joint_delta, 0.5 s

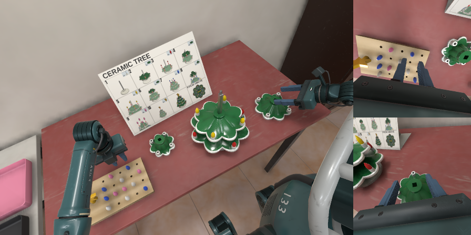R joints 97 98 -104 136 -113 28 20, 428 -279 888, 74 42 -53, 49 -87 0, 65. L joints 107 63 -98 87 -83 97 24, 485 392 906, 0 0 -100, -1 -100 0, 28. Torso joints 256. Base. Camera 128 231 1518, 56 -13 -82, -43 -89 -15

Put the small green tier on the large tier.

R490493488494474485511500
